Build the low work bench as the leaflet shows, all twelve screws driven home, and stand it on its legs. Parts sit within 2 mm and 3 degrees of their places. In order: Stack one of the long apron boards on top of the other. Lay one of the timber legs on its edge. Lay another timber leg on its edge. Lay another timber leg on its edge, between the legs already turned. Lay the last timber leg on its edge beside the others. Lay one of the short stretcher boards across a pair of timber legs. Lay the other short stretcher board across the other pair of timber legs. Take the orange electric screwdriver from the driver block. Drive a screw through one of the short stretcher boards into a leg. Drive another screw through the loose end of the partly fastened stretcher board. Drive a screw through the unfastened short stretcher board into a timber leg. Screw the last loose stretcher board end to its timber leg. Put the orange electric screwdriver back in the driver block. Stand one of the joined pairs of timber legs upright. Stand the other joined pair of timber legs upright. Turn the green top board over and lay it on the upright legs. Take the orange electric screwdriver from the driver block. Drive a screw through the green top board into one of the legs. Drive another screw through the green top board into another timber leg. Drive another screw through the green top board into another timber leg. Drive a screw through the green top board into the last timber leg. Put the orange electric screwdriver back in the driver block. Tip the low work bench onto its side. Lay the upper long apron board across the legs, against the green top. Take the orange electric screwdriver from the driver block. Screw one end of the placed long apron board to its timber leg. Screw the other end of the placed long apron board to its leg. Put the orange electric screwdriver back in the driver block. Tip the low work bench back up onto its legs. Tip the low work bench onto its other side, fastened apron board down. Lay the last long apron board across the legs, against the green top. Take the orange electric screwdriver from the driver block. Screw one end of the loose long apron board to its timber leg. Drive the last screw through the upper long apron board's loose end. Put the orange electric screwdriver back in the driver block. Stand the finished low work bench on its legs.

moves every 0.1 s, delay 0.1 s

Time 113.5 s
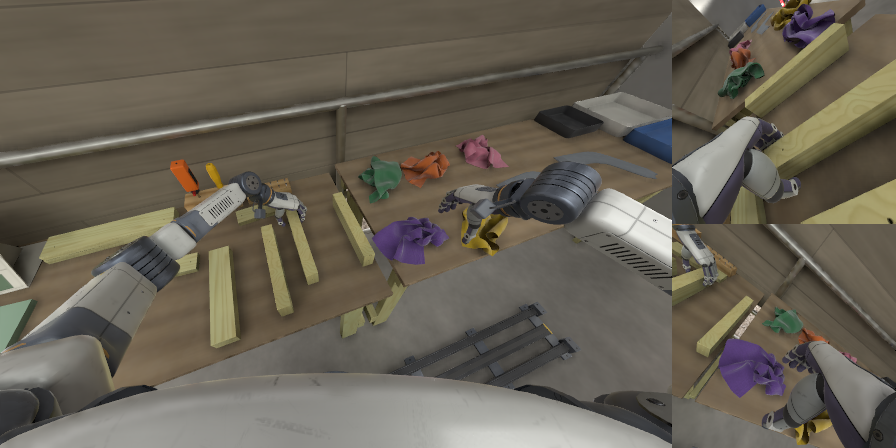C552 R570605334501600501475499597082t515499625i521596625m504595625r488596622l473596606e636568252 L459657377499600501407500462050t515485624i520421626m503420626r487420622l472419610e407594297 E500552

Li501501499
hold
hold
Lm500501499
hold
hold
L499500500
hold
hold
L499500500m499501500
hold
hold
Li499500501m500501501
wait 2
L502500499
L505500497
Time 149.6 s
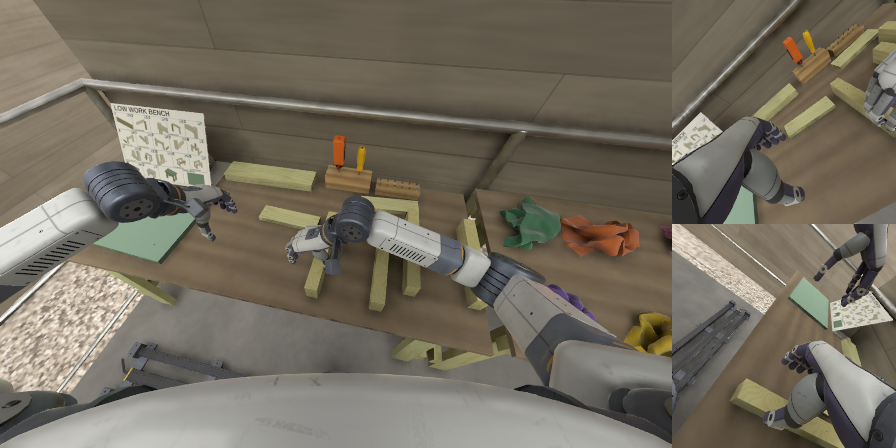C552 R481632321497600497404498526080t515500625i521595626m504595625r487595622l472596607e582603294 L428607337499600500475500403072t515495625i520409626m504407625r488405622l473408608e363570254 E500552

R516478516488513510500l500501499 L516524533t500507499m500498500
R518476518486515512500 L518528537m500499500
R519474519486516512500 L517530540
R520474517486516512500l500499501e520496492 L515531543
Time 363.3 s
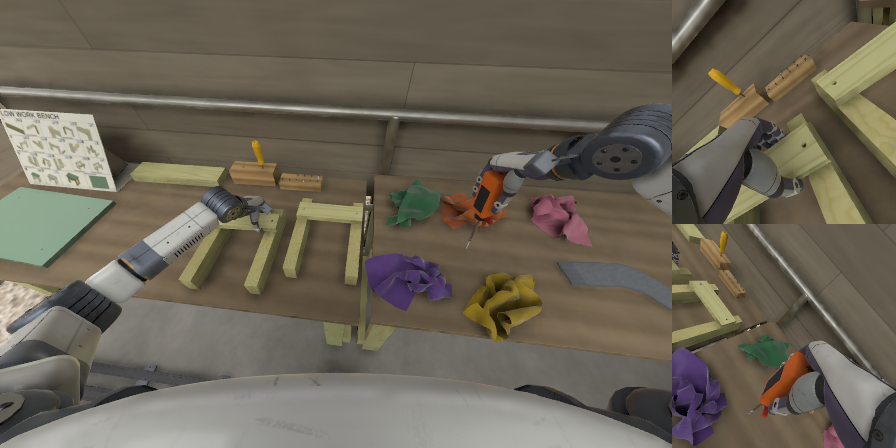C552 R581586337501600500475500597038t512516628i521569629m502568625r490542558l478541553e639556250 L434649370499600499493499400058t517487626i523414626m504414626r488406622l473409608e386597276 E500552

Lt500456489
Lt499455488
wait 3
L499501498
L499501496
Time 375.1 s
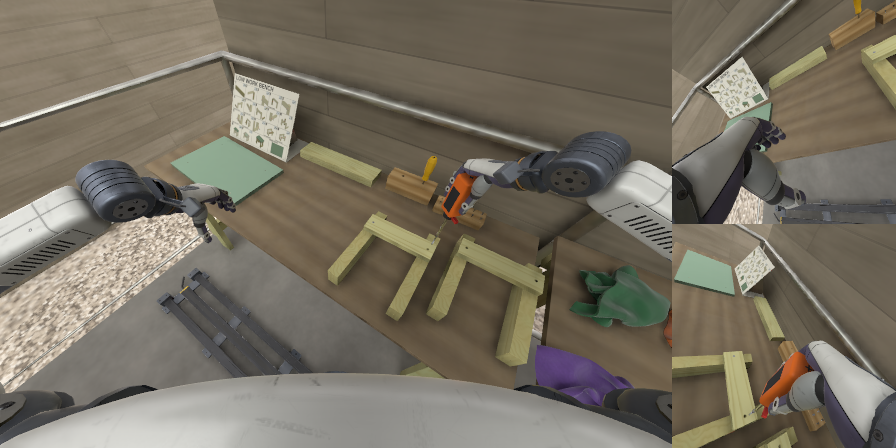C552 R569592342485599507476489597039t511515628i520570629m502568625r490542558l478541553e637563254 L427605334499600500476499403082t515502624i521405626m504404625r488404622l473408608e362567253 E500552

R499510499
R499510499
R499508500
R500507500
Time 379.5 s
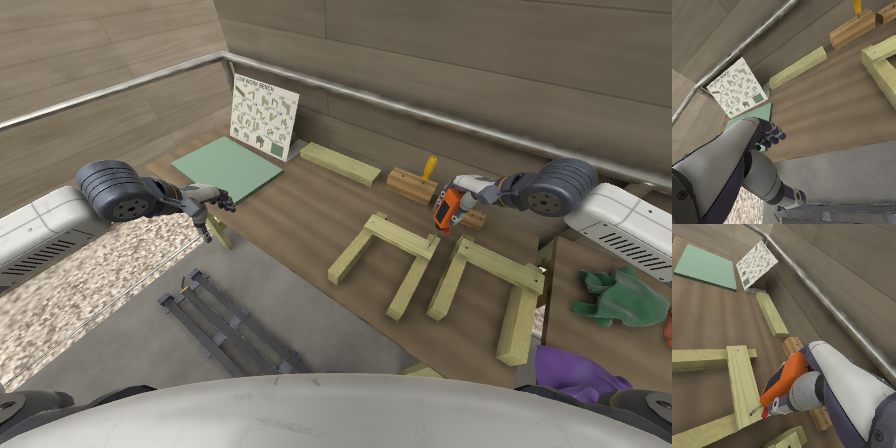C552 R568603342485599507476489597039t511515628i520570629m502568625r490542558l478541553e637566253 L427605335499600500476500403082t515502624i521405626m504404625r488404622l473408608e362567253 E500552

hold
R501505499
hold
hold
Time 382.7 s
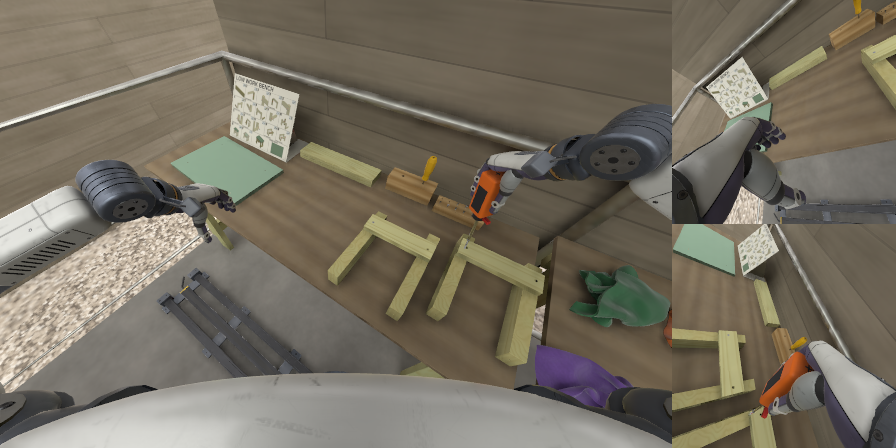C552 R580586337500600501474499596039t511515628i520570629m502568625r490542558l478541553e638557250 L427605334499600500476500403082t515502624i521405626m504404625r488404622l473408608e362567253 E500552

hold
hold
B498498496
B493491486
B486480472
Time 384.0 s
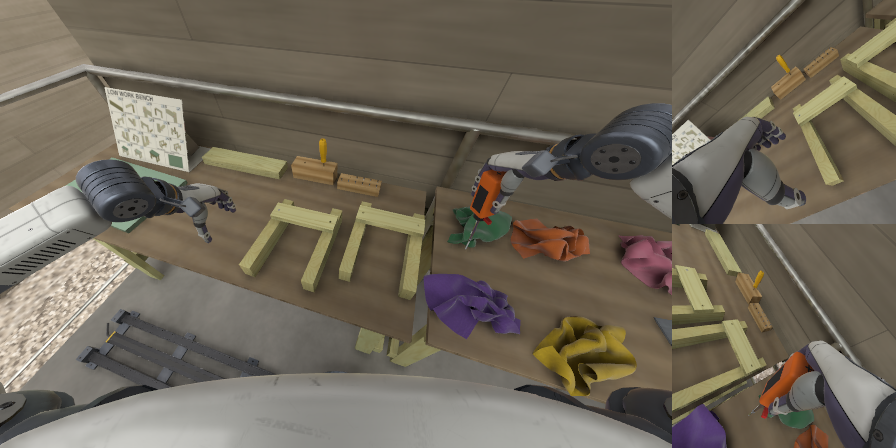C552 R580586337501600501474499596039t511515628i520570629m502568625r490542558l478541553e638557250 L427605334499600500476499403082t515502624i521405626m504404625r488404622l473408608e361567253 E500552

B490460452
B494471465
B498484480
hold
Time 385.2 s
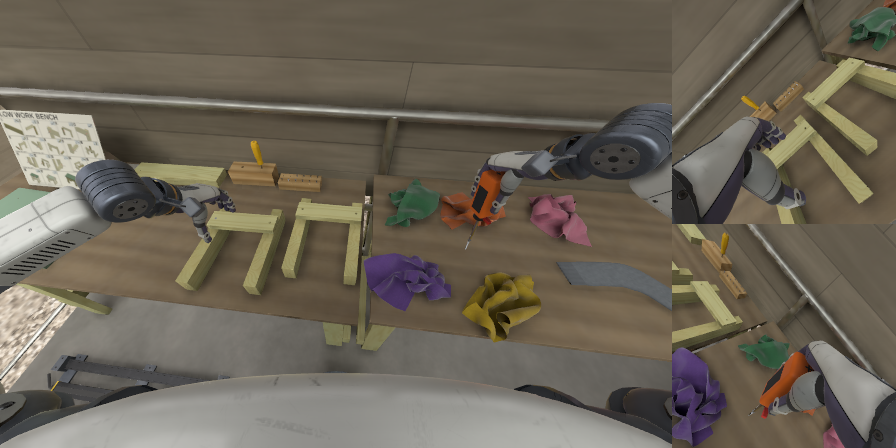C552 R580586337501600501474500596039t511515628i520570629m502568625r490542558l478541553e638558250 L427605334498600500476499403082t515502624i521405626m504404625r488404622l473408608e361567253 E500552

hold
hold
L501503504500499500500t500496500i500501500m500501500r500502500l499498499
L501508510t501482501i500509501m500505500
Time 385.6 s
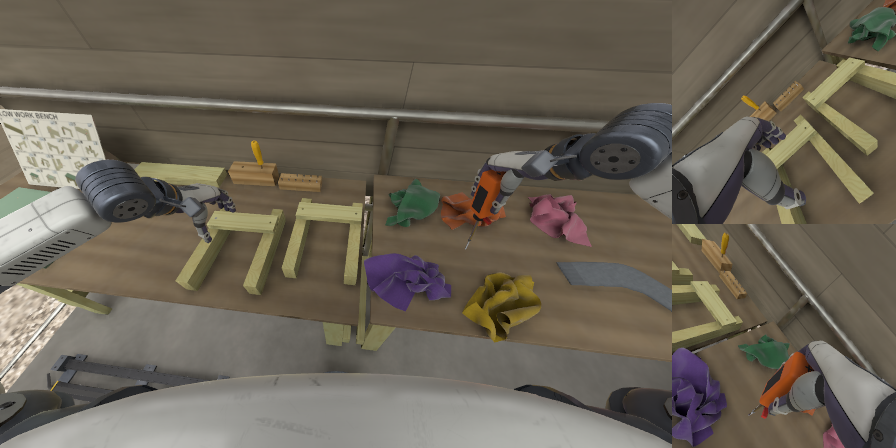C552 R580586337501600501474500596039t511515628i520570629m502568625r490542558l478541553e638558250 L427605334499600500476500403082t515502624i521405626m504404625r488404622l473408608e361567253 E500552

L502514519500497500500t500492501i500504500m500503500
L503520527500496500500t500504499i500499499m500501500
L506526535500495500500i500496499m500499500
L507531540500494500500
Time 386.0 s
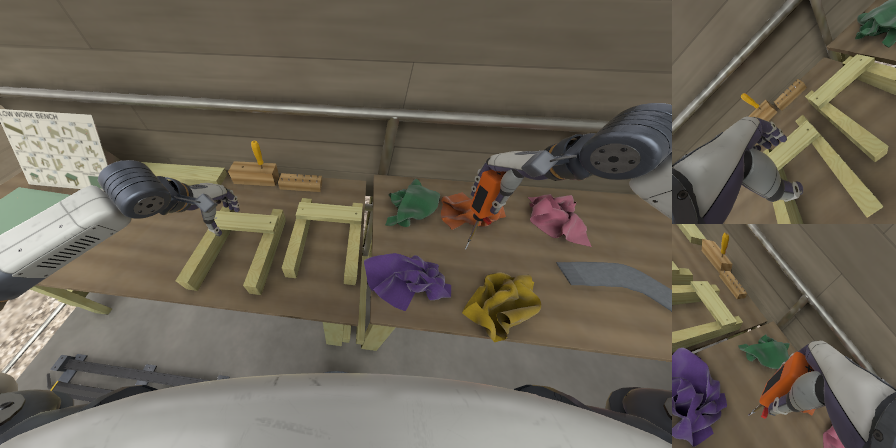C552 R580586337501600501474500596039t511515628i520570629m502568625r490542558l478541553e638558251 L428610341499600499479499402070t515493625i521410626m504408625r488406622l473409608e365574258 E500552

L507532541500494500500t500502500
L506531540500494500500
L505526536501494501500
L505522531501495501500
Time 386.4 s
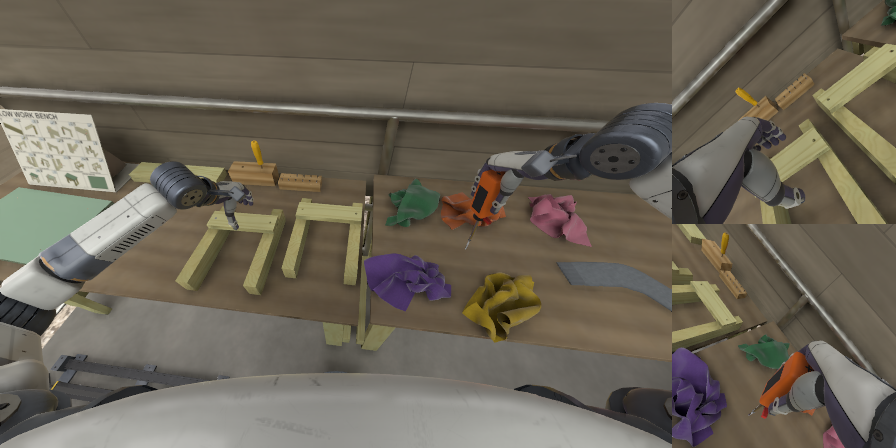C552 R580586337501600501474500596039t511515628i520570629m502568625r490542558l478541553e638558250 L431621355499600498486498401078t515500624i521407625m504407625r488406622l473409608e375585270 E500552

L504516523501496500500
L502510515
L500505507
L500501502501499501500
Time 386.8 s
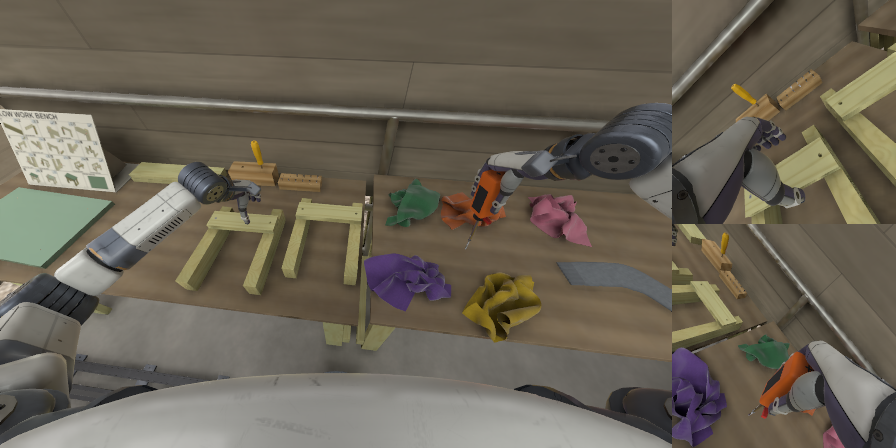C552 R580586337501600501474500596039t511515628i520570629m502568625r490542558l478541553e638558250 L432630367499600499493499400077t515500624i521407625m504407625r488406622l473409608e381591276 E500552

L500500500
hold
hold
L500505500
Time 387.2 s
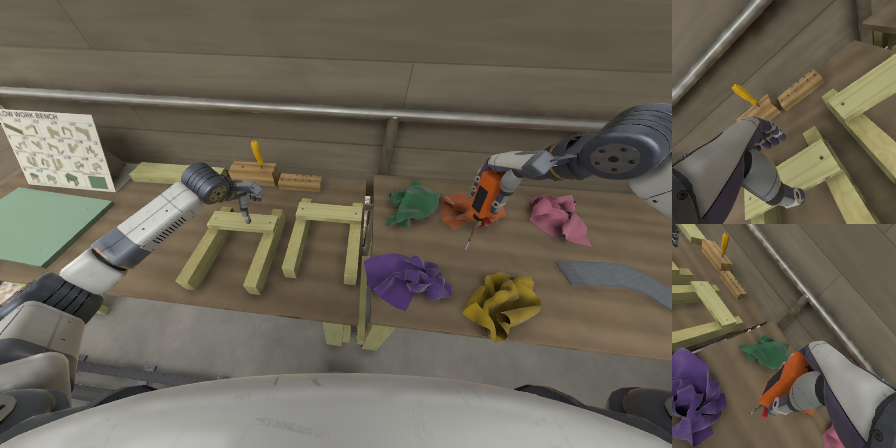C552 R580586337501600501474500596039t511515628i520570629m502568625r490542558l478541553e638558250 L433630368498600499493499400077t515500624i521407625m504407625r488406622l473409608e382591276 E500552

L500511500500501500500
L500519499
L500524499
L501527499
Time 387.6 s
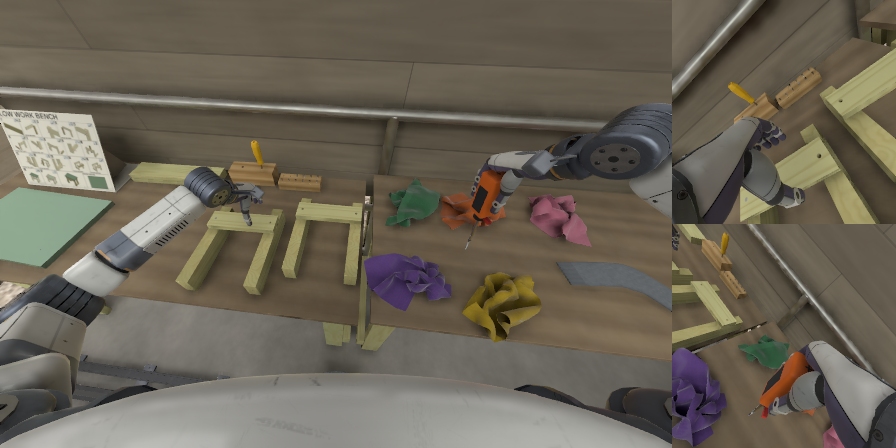C552 R580586337501600501474500596039t511515628i520570629m502568625r490542558l478541553e638558250 L433634368498600499493499400077t515500624i521407625m504407625r488406622l473409608e383592276 E500552

L502526499500501499500
L501523499
L499519499
L499514500
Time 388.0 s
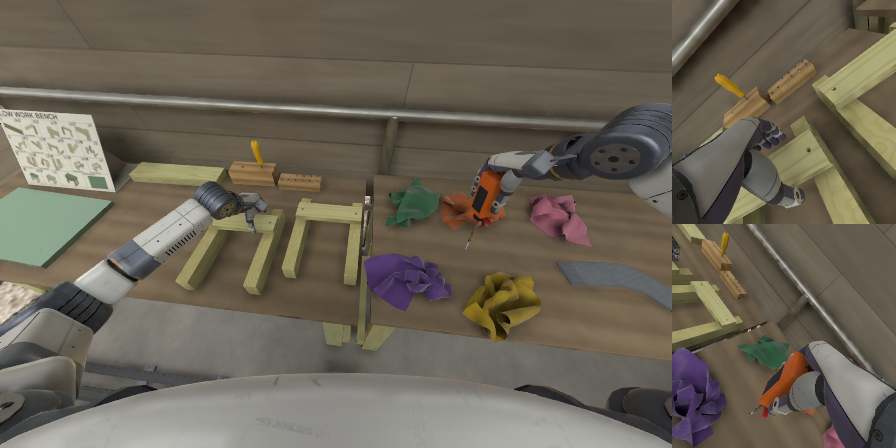C552 R580586337501600501474500596039t511515628i520570629m502568625r490542558l478541553e638558250 L433645368499600499492499400077t515500624i521407625m504407625r488406622l473409608e384596274 E500552

L500510499
hold
L500501500
hold
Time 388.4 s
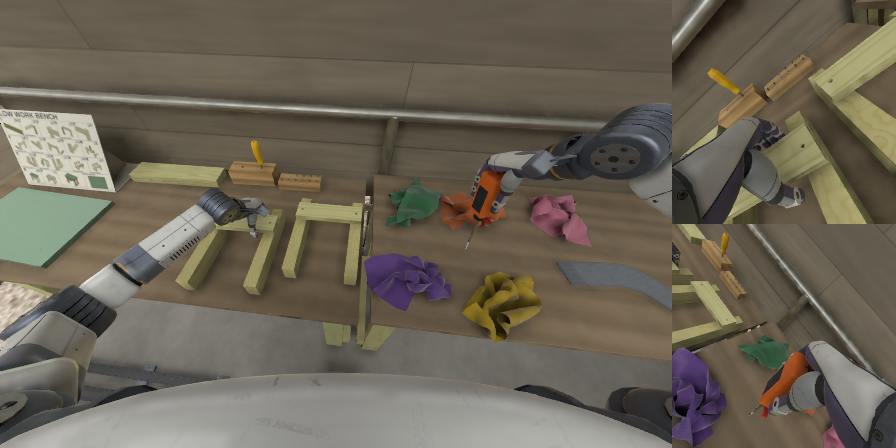C552 R580586337501600501474500596039t511515628i520570629m502568625r490542558l478541553e638558250 L433649368499600499492499400077t515500624i521407625m504407625r488406622l473409608e385597273 E500552

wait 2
Lt502485500i500515500m500515500
Lt504469500i501517501m500515502
Lt504461498i502521499m500520497
Lt505456491i500505500m500505499
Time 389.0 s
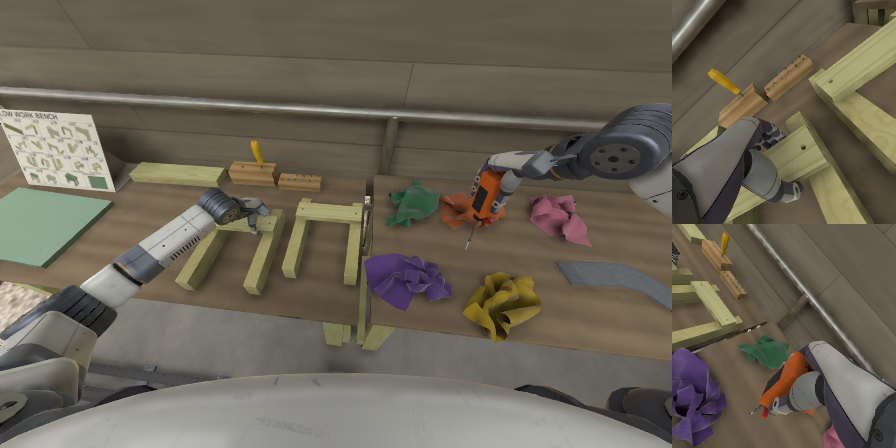C552 R580586337501600501474500596039t511515628i520570629m502568625r490542558l478541553e638558250 L433649368499600499492499400060t516490625i521416626m504416626r488406622l473409608e385597273 E500552

Lt504455490i499516499m500516498
Lt502454490m500517499
Lt501455488
Lt500454487
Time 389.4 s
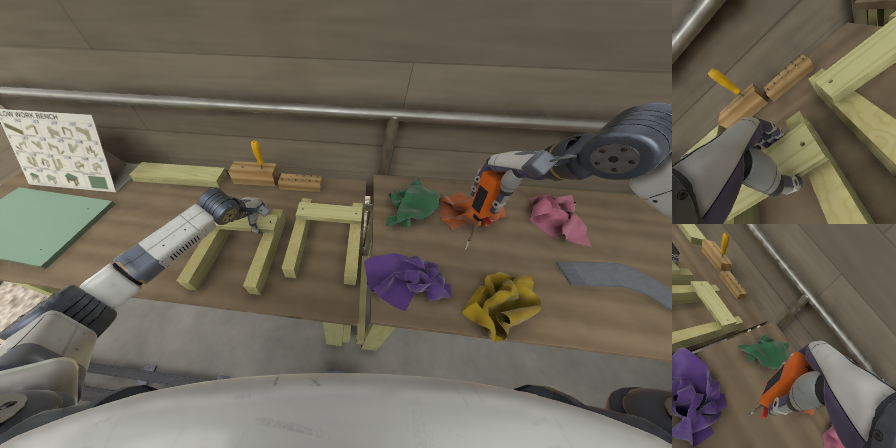C552 R580586337501600501474500596039t511515628i520570629m502568625r490542558l478541553e638558251 L433649368499600499491499400058t518484627i522411626m503411627r488406622l473409608e385597274 E500552

Lt500454487
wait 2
L500502501
L500502503
L501502503
L501502503
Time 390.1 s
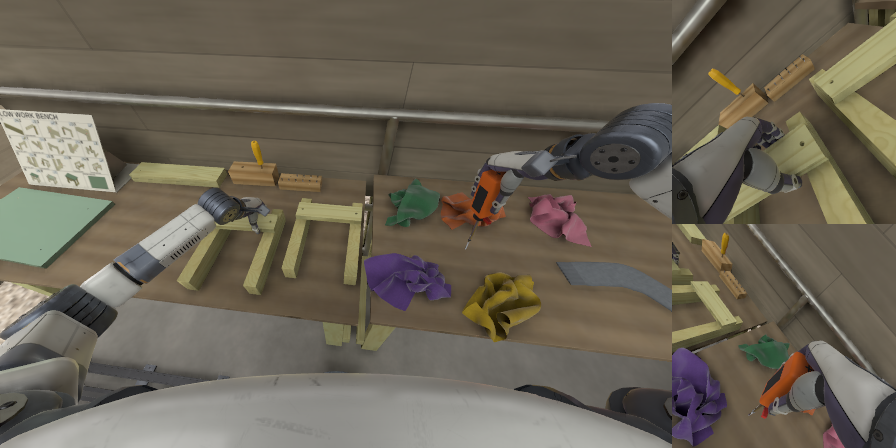C552 R580586337501600501474499596039t511515628i520570629m502568625r490542558l478541553e638558251 L433648368499600499492499400058t517483627i522411626m503411628r488406622l473409608e385597274 E500552

Le500498502
hold
hold
hold
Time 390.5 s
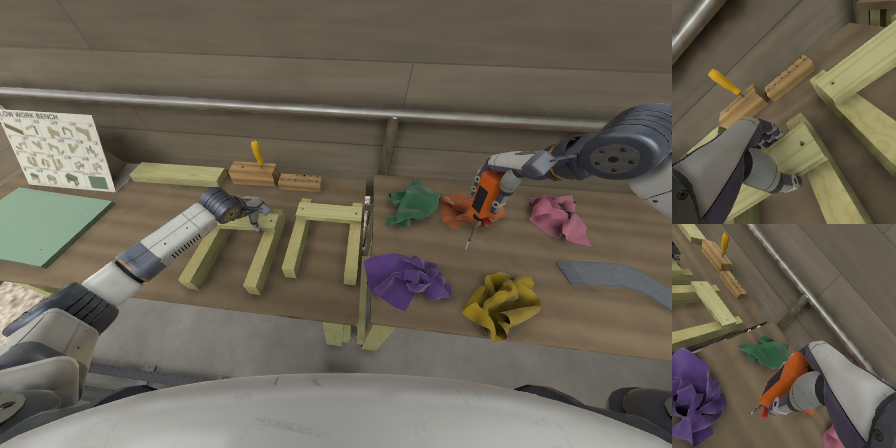C552 R580586337501600501474499596039t511515628i520570629m502568625r490542558l478541553e638558251 L433649369499600499492499400058t517483627i521410626m503411628r488406622l473409608e386597275 E500552

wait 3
Lt500467493i500515500m501515499l500499500
Lt500490499i500504500m500504500
Lt500499500i500501500m500501500l500501500
Lt500499500i500501500m500501500l500501500
Li500501500m500501500
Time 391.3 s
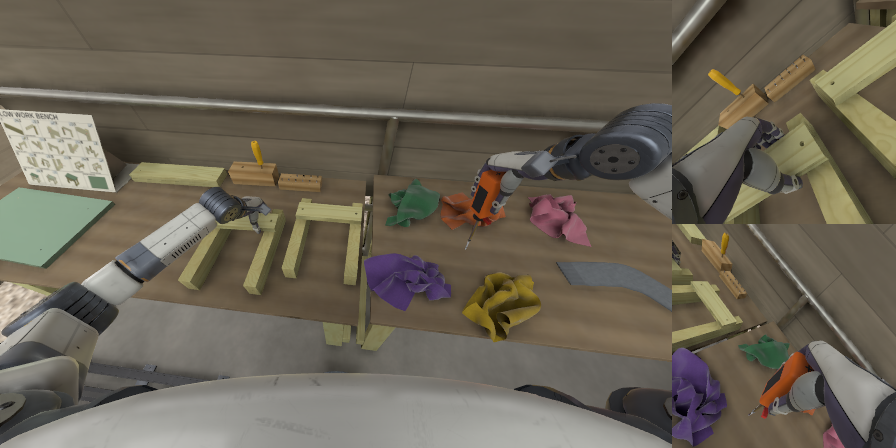C552 R580586337501600501474500596039t511515628i520570629m502568625r490542558l478541553e638558251 L433649369499600499492499400060t517485627i521410626m503410628r488406622l473408608e386597275 E500552

Ll500501501
L500500500
L500496500t500496500i500502500m500502500
L499491500t498515498i499500500m501497497r500503500l500498499
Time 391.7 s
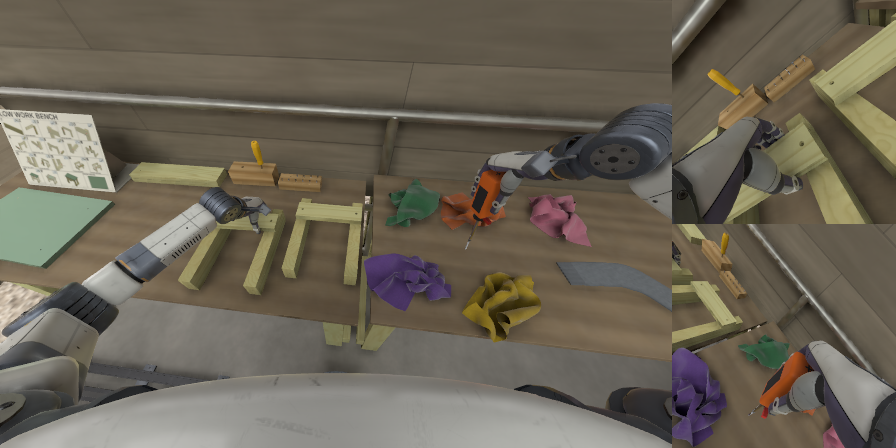C552 R580586337501600501474500596039t511515628i520570629m502568625r490542558l478541553e638558250 L433649369499600499492499400061t517486627i521409626m503410628r488406622l473409609e386597275 E500552

L499482501t498507499i499504500m501499497r500506500l499500500
L499475500t499497500i500506501m501501498r500499500l499496499
L499466499t500507498i500495500m501496500r500495500l500495498
L497460496l500495498
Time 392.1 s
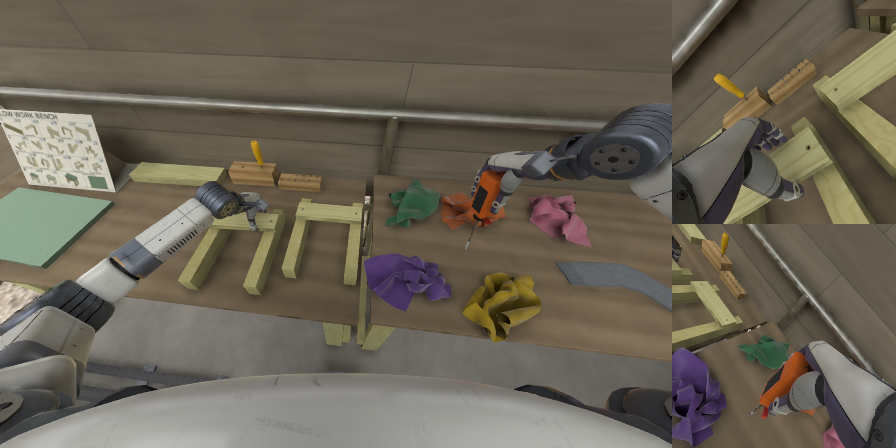C552 R580586337501600501474500596039t511515628i520570629m502568625r490542558l478541553e638558250 L433644369499600499492499400069t515494626i521411626m504409625r488410622l472409608e384595275 E500552

L497457488500502500500i500493499
L497459477500503500500
L494462465500504500500
L492464457499506500500
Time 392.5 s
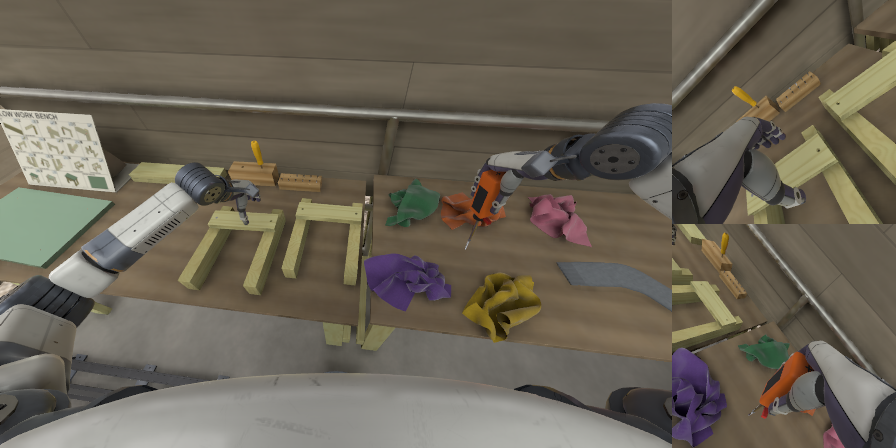C552 R580586337501600501474500596039t511515628i520570629m502568625r490542558l478541553e638558250 L432626364499600500490500401081t515501624i521405626m504405626r488404622l472403606e379589274 E500552

L490467454499507500500e470468471
L490470456499507500500
L491473459499506500500
L494477465499505500500
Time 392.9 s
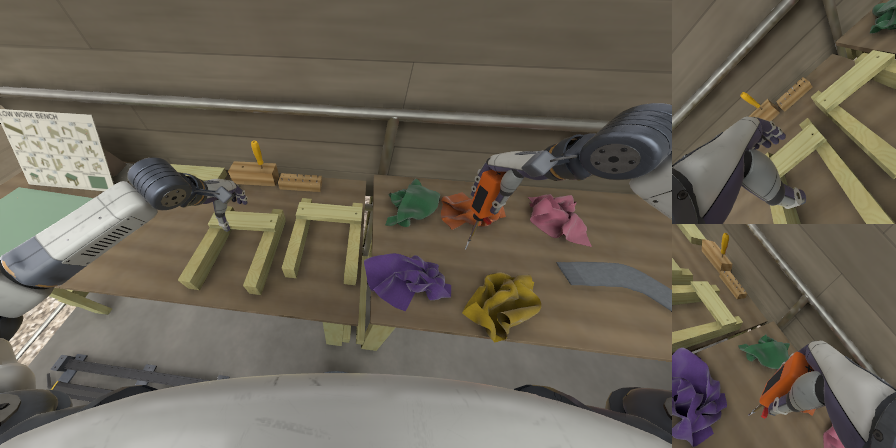C552 R580586337501600501474500596039t511515628i520570629m502568625r490542558l478541553e638558250 L429612347498600500481500402081t515501624i521405625m504405626r488404622l472403606e368577263 E500552

L495484473500504500500
L496490481
L498496491499501499500
hold
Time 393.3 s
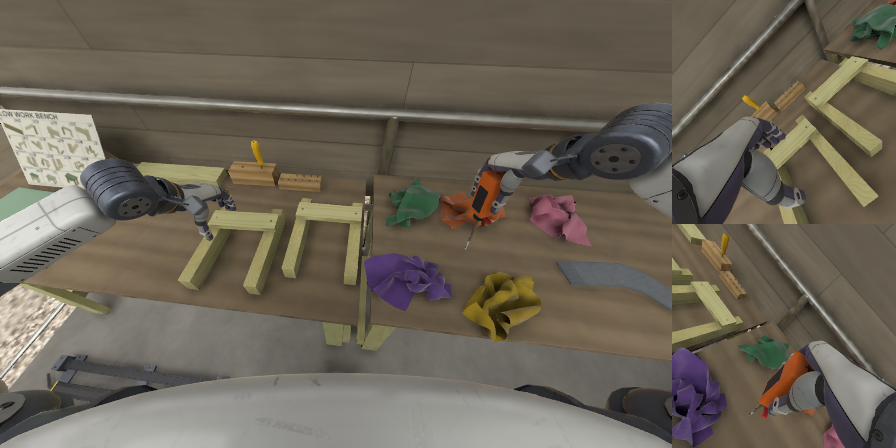C552 R580586337501600501474499596039t511515628i520570629m502568625r490542558l478541553e638558250 L427605336498600500476500403081t515501624i521405625m504405626r488404622l472403606e362567253 E500552

L500500500
hold
hold
R503497498501500501500
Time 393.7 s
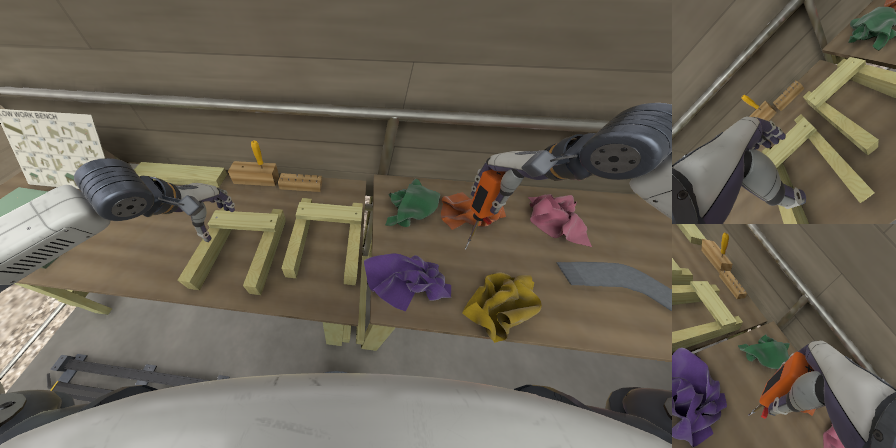C552 R580586337501600501474500596039t511515628i520570629m502568625r490542558l478541553e638558250 L427605335499600499476499403081t515501624i521405625m504405626r488404622l472403606e362567252 E500552

R507494497501500504500
R513488497503500507500
R518481497504500509500
R519472501504500509500
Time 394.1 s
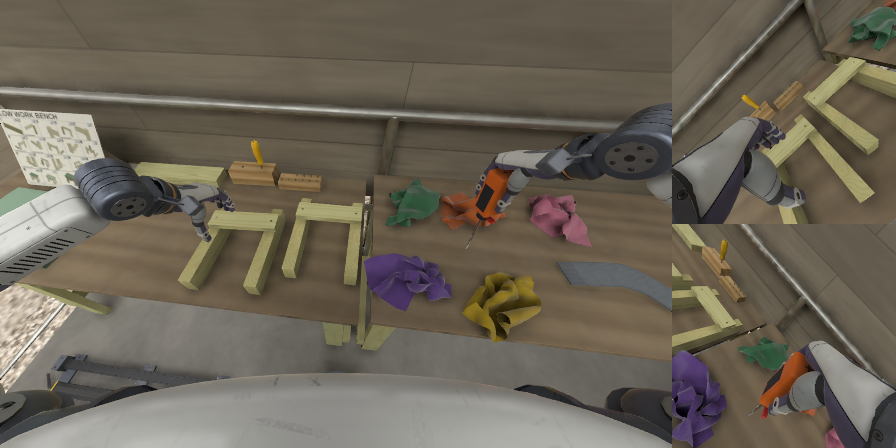C552 R583584336496600502474496596039t511515628i520570629m502568625r490542558l478541553e640553245 L427605335499600499476499403081t515501624i521405625m504405626r488404622l472403606e362567252 E500552

R517464506503500508500
R512462512502500506500
R506465515501500503500
R502472514
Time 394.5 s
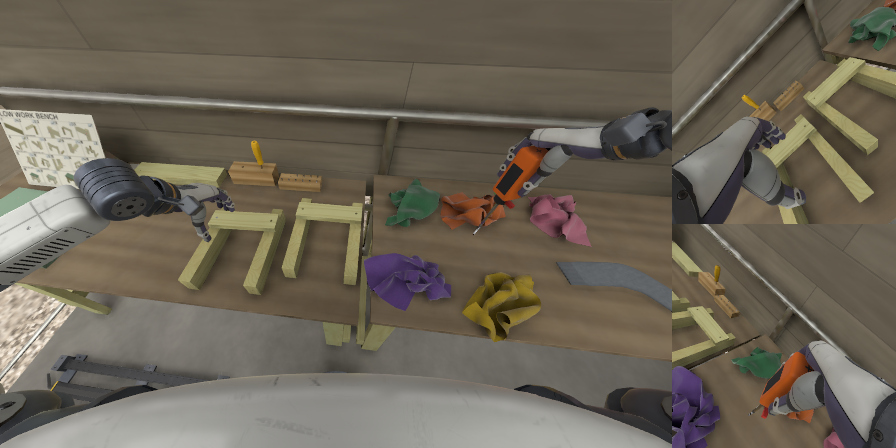C552 R589571338485599507474489596039t511515628i520570629m502568625r490542558l478541553e640548241 L427605335499600499476499403081t515501624i521405625m504405626r488404622l472403606e362567253 E500552

R501479510
R501487505
hold
hold
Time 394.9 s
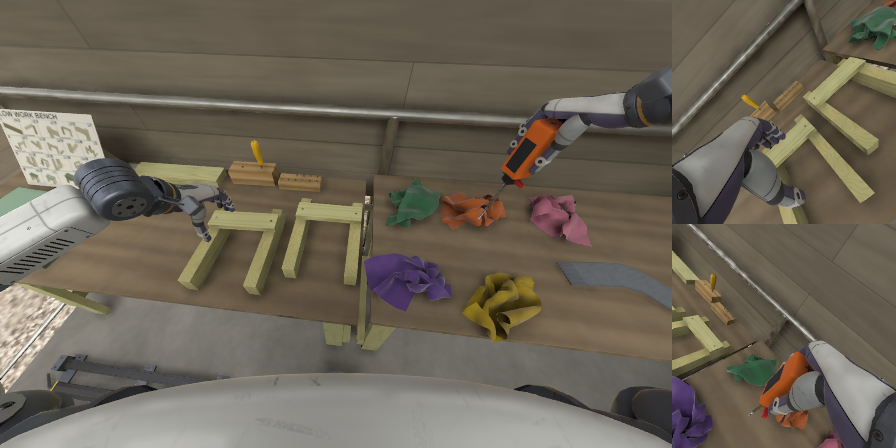C552 R590562343484598507474489596039t511515628i520570629m502568625r490542558l478541553e639555250 L427605335499600499476499403081t515501624i521405625m504405626r488404622l472403606e362567252 E500552

hold
hold
hold
B500501501
B501507509
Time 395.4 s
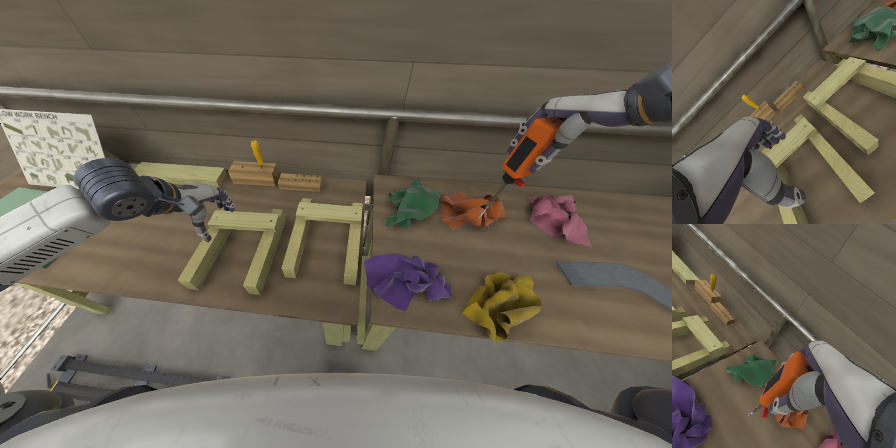C552 R590562343484598507474489596039t511515628i520570629m502568625r490542558l478541553e639555250 L427605335499600499476499403081t515501624i521405625m504405626r488404622l472403606e362567253 E500552

B502518523
B504531538
B506542551
B509551562
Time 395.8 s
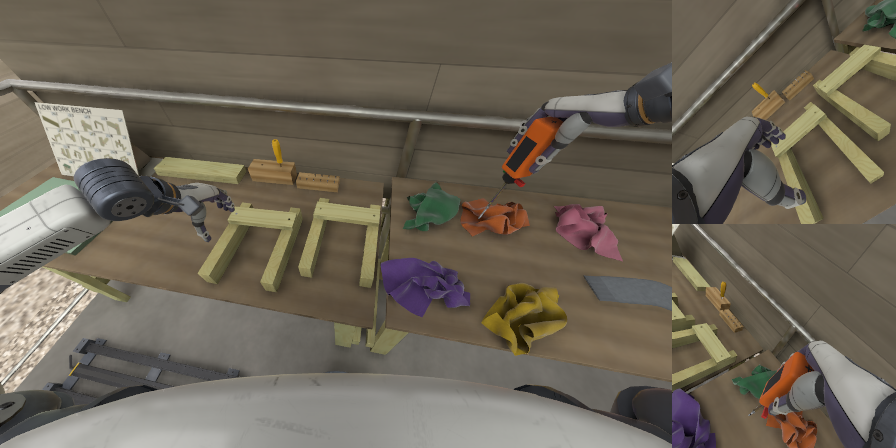C552 R590562343483598507475488596039t511515628i520570629m502568625r490542558l478541553e640555248 L426604335498600499476499403081t515501624i521405625m504405626r488404622l472403606e363567255 E500552

B513556570
B516558573
B519557573
B521552569
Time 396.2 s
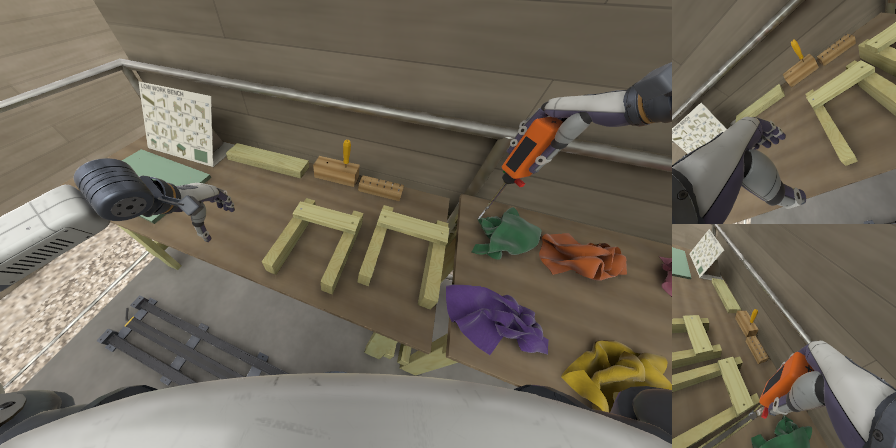C552 R590562343484598507474489596039t511515628i520570629m502568625r490542558l478541553e642555245 L427605335499600499476499403081t515501624i521405625m504405626r488404622l472403606e366567255 E500552

B521545562
B519536551
B516527539
R504499497 B511516524
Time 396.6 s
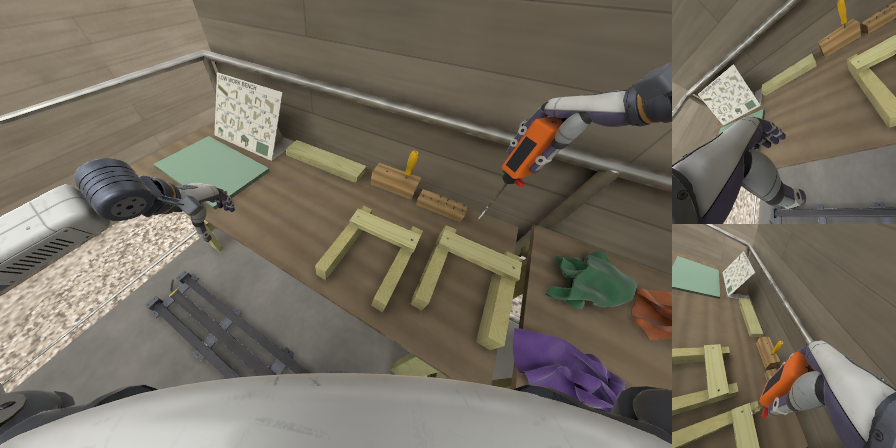C552 R590562343484599507474489596039t511515628i520570629m502568625r490542558l478541553e642555247 L427605335499600499476499403081t515501624i521405625m504405626r488404622l472403606e365566253 E500552

hold
hold
L503498498
hold
